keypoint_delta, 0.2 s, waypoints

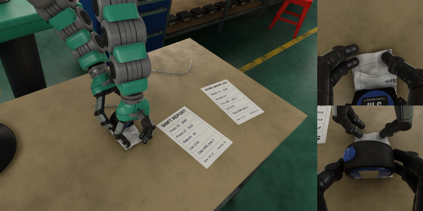R -35 569 500, 51 61 -61, -75 -5 -66, 65, tips 0 -43 145, 12 39 146, -12 40 146. L 15 583 436, 14 97 -17, -88 5 -47, 33, tips 0 26 146, 12 -25 147, -12 -24 147. Camera 602, 10 70 71, 99 -14 0

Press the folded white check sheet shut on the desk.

R501495500489500489510500508t500531493i500475495m500475495 L500508500496499498504499502t500501502i500500500m500499501
